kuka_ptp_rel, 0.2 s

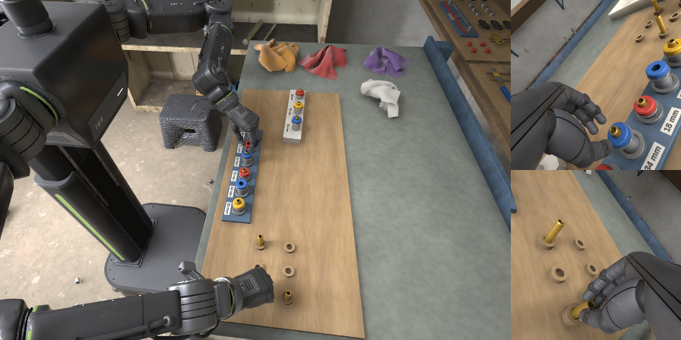R joints 96 74 -119 98 108 -26 -28, 521 -338 913, 8 6 -100, 79 60 10, 6, tips 13 27 105, 20 47 106, 6 45 105, -9 34 55, -18 33 50. L joints 77 43 -95 129 32 -66 73, 450 42 949, 10 -8 -99, -89 43 -13, 16, tips 13 -26 104, 21 -57 105, 5 -53 105, -8 -36 48, -18 -35 44. Torso joints 742. Base. Camera 554 -509 1539, -9 61 -79, 99 12 -2

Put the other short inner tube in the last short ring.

R: PTP_REL {A1 4.27, A2 0.54, A3 0.12, A4 4.61, A5 -6.59, A6 -3.12, A7 9.42}
R: GRIP(0.0)
R: SET_thumb({thumb_x 0.5, thumb_y 6.8, thumb_z -2.6})
R: SET_index({index_x -0.3, index_y -2.7, index_z -0.8})
R: SET_middle({middle_x -0.5, middle_y -1.6, middle_z -1.0})
R: SET_ring({ring_x 0.0, ring_y 0.0, ring_z -1.0})
R: SET_little({little_x -0.1, little_y 0.0, little_z -1.1})
L: PTP_REL {A1 1.42, A2 4.82, A3 0.63, A4 0.66, A5 3.39, A6 1.89, A7 -2.79}
L: GRIP(45.4)
L: SET_thumb({thumb_x -0.2, thumb_y 8.9, thumb_z 0.1})
L: SET_index({index_x 0.1, index_y -6.9, index_z -0.1})
L: SET_middle({middle_x 0.0, middle_y -8.5, middle_z 0.2})
L: SET_ring({ring_x 0.0, ring_y 0.5, ring_z 1.6})
L: SET_little({little_x 0.4, little_y 1.1, little_z 1.8})
